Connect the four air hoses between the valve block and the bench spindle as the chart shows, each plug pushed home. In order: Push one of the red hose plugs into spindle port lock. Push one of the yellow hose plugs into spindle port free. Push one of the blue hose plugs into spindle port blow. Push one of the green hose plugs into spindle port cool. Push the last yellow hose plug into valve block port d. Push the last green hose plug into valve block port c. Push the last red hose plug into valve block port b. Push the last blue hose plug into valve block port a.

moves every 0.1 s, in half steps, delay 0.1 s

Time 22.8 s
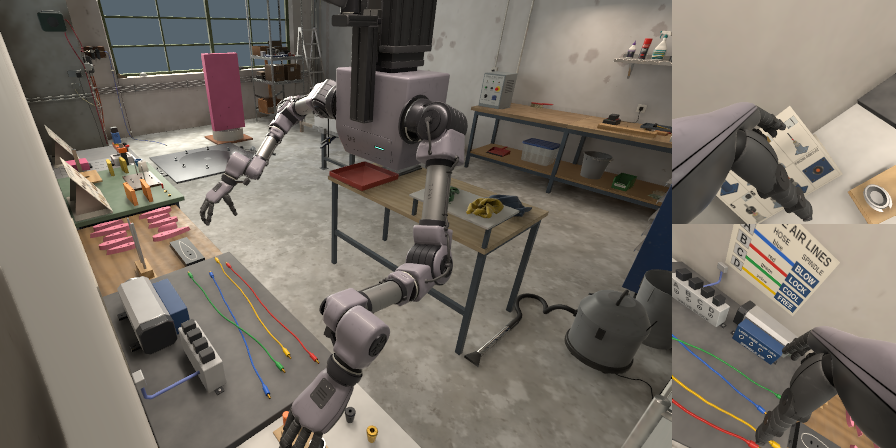C528 R394664570500600500423500436096t515488623i526605624m505606625r484606622l460602603e458576641 L499664358500600500577500564096t515512623i526395624m505394625r484394622l460398603e564623438

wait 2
Lr501511501l500502501
Lr504542494l505524507
Lr505563467l511553495
Lr504552447l512561467
Lr501524456l507540453
Lr500505478l502512465
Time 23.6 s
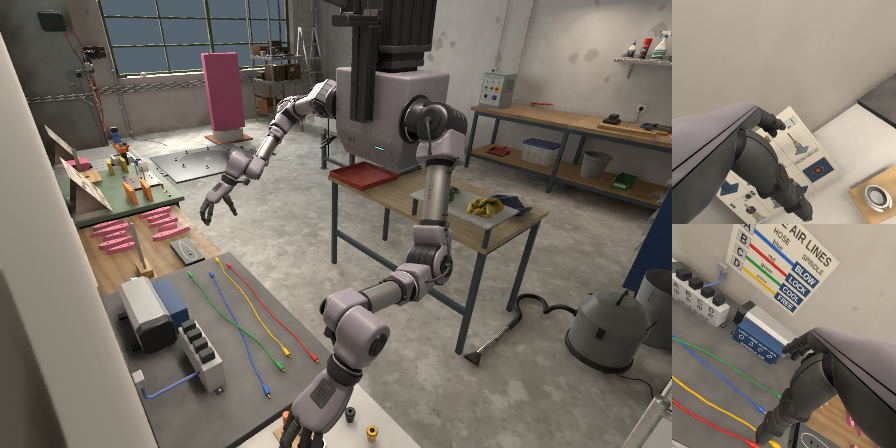C528 R394664570500600500423500436096t515488623i526605624m505606625r484606622l460602603e458576641 L499664358500600500577500564096t515512623i526395624m505394625r489456592l471451599e564624438

Lr500501493l499499484
Lr500500495l500499494
Lr500499496
Rr501490501l500498501 Ll500500498
Rr504458494l505476507
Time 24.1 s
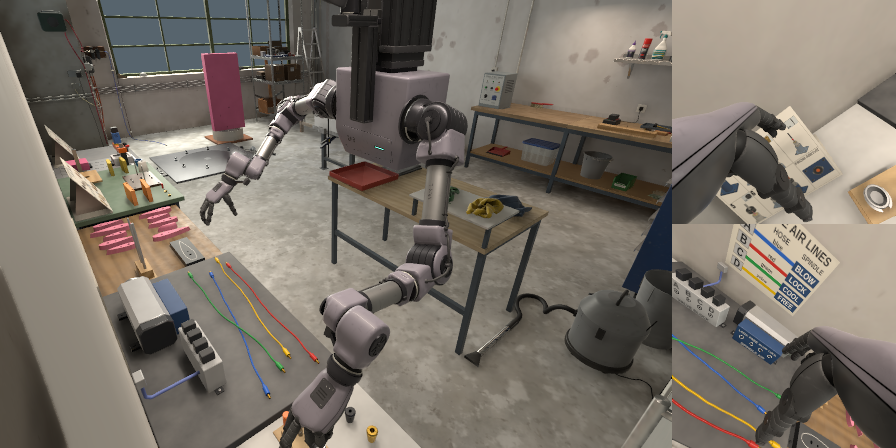C528 R394664570500600500423500436096t515488623i526605624m505606625r484606622l460602603e458576641 L499664358500600500577500564096t515512623i526395624m505394625r489460567l473463560e564623438

Rr505437467l511447495
Rr504448447l512439467
Rr501476456l507460453
Rr500495478l502488465
Rr500499493l499501484
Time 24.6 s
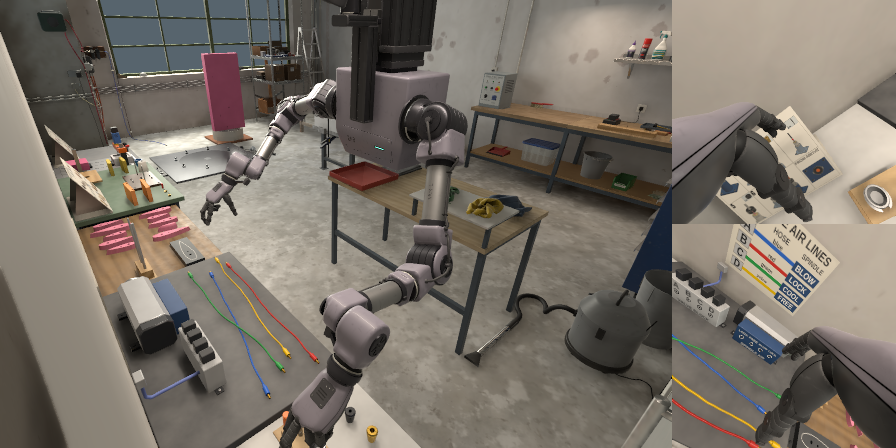C528 R394664570500600500423500436096t515488623i526605624m505606625r489540575l473537577e458576641 L499664358500600500577500564096t515512623i526395624m505394625r489460566l473462560e564623438

Rr500500495l500501494
R503498490497500503500t500503501i500497501m500496500 L513504514500494500500t500497501i500503501m500504500
R505494474493498509500t500507501i499493501m500493500l500500498 L531508536500484500500t500493501i499507501m500507500
R510488451487498515500t500510501i499490501m500490500 L554516559502474501500t500490501i499510501m500510500
R510480428482496520500t500511501i499490500m500489500 L565520571501468502500t500489501i499510500m500511500
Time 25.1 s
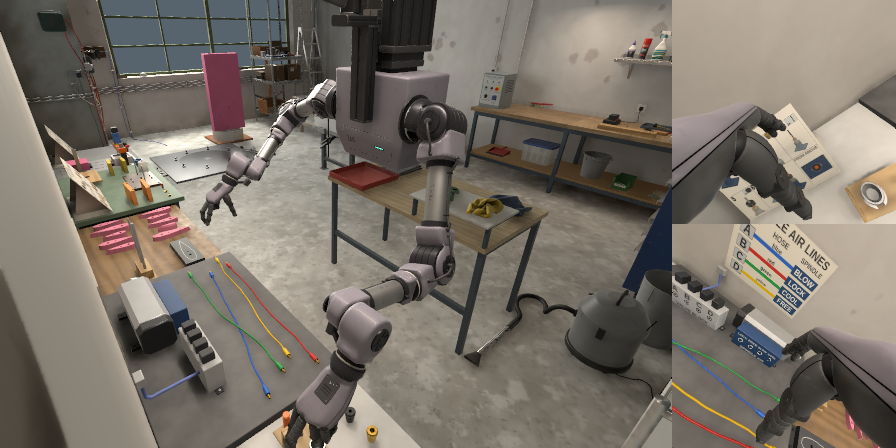C528 R394663567497600498424496436096t515491624i526602625m505603625r489540566l473537560e461580642 L502664361500600500573500568096t515509624i526398625m505397625r489460566l473462560e568626441

R508474413481496524500t500511500i499490500m500489500 L574520577501464502500t500489500i499510500m500511500
R507464404481498524500t500511500i499490500m500489500 L576522582501462502500t500489500i499510500m500511500
R507458404481500522500t500511500i499489500m500489500 L573520581501464502500t500489500i499511500m500511500
R504452407483500522500t500511500i499490500m500489500 L573522581502464501500t500489500i499510500m500511500
R503448409484500520500t500511500i499490500m500489500 L574522582502462501500t500489500i499510500m500511500
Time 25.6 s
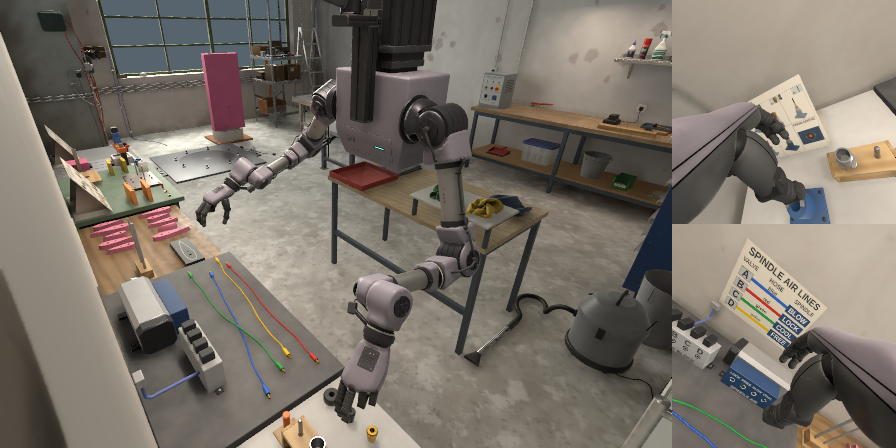C528 R395655544478596481428471437063t515508624i524585626m505586625r489540566l473538560e478611629 L521669381497600500547501588063t515492625i524415626m505414625r489460566l473462560e591632460

R503444416484500518500t500510500i500495500m500495500 L571520579501464502500t500490500i500505500m500505500
R503436416484500518500t500502500i500495500m500495500 L574522584501462502500t500498500i500505500m500505500
R505432418486500519500t500502500i500496500m500496500 L574522582502462501500t500498500i500504500m500504500
R505430424487502517500t500504499i500496499m500497499r500500499 L571522579502464501500t500496499i500504499m500503499
R506428429485502515500t501519496i499490498m500491498r500500497l500500498 L571522579504464501500t501481496i499510498m500509498r500500498l500500498
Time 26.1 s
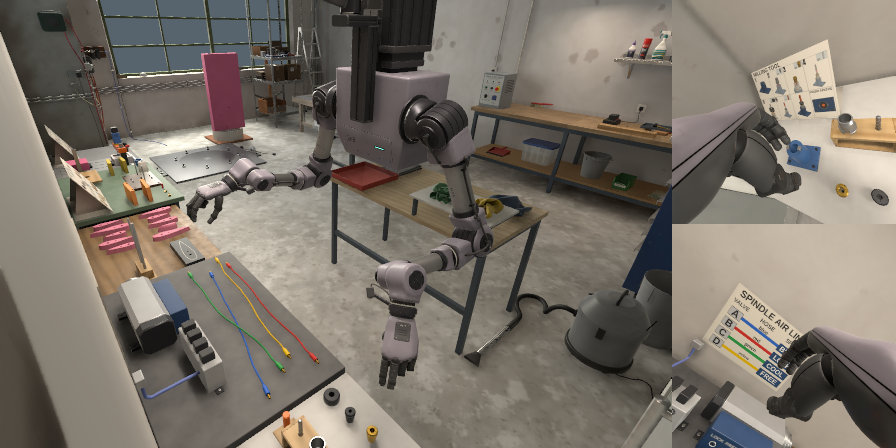C528 R395638520461587469435450442042t515518625i523575626m505575625r489540566l473538560e487631601 L541674403496600499514501599042t515482625i523425626m505426625r489460566l473462560e606631484

R509424432485502515500t500501500i500499500m500499500r500501500l500500499 L574522582503464503500t500498500i500501500m500501500r500499500l500500499
R509426440488502513500t500507499i500496500m500496500r500500499 L571520579501464502500t500492499i500504500m500504500r500500499
R507436452491500510500t499491502i500505501m500504501r500500502l500500501 L563518570502468501500t499509502i500495501m500496501r500500501l500500501
R505454466494500507500 L549514555502476501500
R504472480495500505500t500494501r500500501 L529510535500486500500t500507501
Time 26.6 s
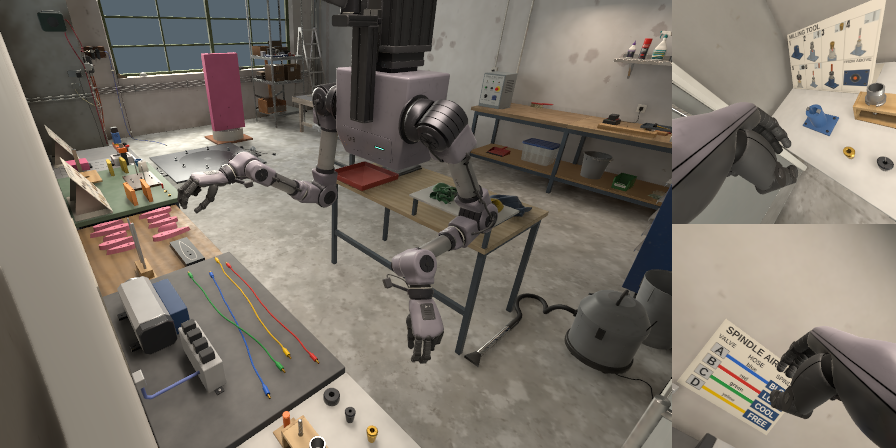C528 R396619503451578460441437449028t515527623i522569625m505570625r489540565l473538559e493637572 L560680423494600499481500598027t515472624i522431625m505431625r489460565l473462559e616623506

R502488492 L515504515500494500500
hold
hold
hold
R500502500 B501498498
